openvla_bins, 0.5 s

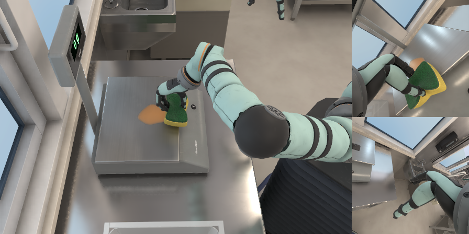R 246 -296 875, 0 61 80, -72 -55 42, 81, tips 13 -10 103, 18 89 104, 3 89 105. L -19 -31 917, 0 66 75, 100 -1 1, 33, tips 14 2 104, 17 -43 105, 3 -44 106. Camera 861, 1 -60 -80

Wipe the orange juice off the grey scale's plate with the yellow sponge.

128 128 128 128 128 128 255 128 128 128 128 128 128 128 128 128 123 138 141 128 128 128 56 128 128 128 128 128 128 128 128 128
